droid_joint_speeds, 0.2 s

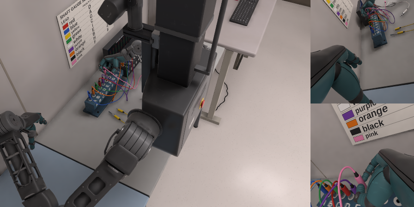R joints -12 52 -1 124 82 -40 34, 454 -194 136, 0 84 -55, 100 1 2, 2, tips 20 34 107, 18 57 108, 6 45 63, -10 44 55. L joints 26 60 -9 117 95 -89 -33, 444 287 226, 0 0 -100, -34 94 0, 96, tips 15 12 123, 21 -106 124, 4 -106 125, -13 -107 122. Torso joints 381. Base. Camera -211 666 1148, 26 -60 -76, -90 -43 3

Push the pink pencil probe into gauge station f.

[-0.01, -0.01, -0.02, -0.02, 0.01, 0.02, -0.04, 1.00, 0.000, 0.000, 0.000, 0.000, 0.000, 0.000, 0.000, 0.000, 0.000, 0.000, 0.000, 0.000, 0.00, 0.00, 0.00, 0.00, 0.00, 0.00, 0.00, 0.00, 0.000, 0.000, 0.000, 0.000, 0.000, 0.000, 0.000, 0.000, 0.000, 0.000, 0.000, 0.000, 0.000, 0.000, 0.000, 0.00]
